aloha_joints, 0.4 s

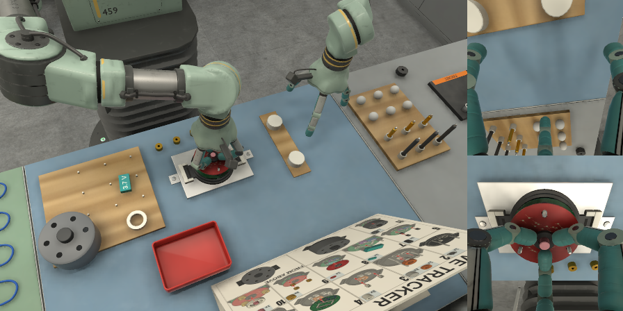R joints 101 1 -105 83 -105 92 -8, 487 72 47, 0 0 -100, -50 -87 0, 21, tips 0 -20 132, 16 9 132, -15 9 132. L joints 99 63 -94 107 -123 113 -153, 458 358 79, 0 0 -100, -94 -34 -1, 142, tips 0 82 147, 71 -41 146, -70 -41 147. Torso joints 252. Base. Camera 845 -93 721, -44 27 -86, 40 91 8
[1.720, 1.092, -1.636, 1.864, -2.143, 1.973, -2.666, 1.00, 0.000, 0.082, 0.147, 0.071, -0.041, 0.146, -0.070, -0.041, 0.147, 1.763, 0.013, -1.824, 1.442, -1.832, 1.612, -0.145, 0.15, 0.000, -0.020, 0.132, 0.016, 0.009, 0.132, -0.015, 0.009, 0.132, 0.252, 0.000, 0.000, 0.000]

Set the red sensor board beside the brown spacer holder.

[1.720, 1.093, -1.636, 1.865, -2.144, 1.973, -2.665, 0.82, 0.000, 0.066, 0.147, 0.054, -0.031, 0.147, -0.056, -0.032, 0.147, 1.791, 0.020, -1.814, 1.447, -1.816, 1.632, -0.159, 0.04, 0.000, -0.016, 0.131, 0.011, 0.007, 0.130, -0.010, 0.006, 0.129, 0.252, 0.000, 0.000, 0.000]
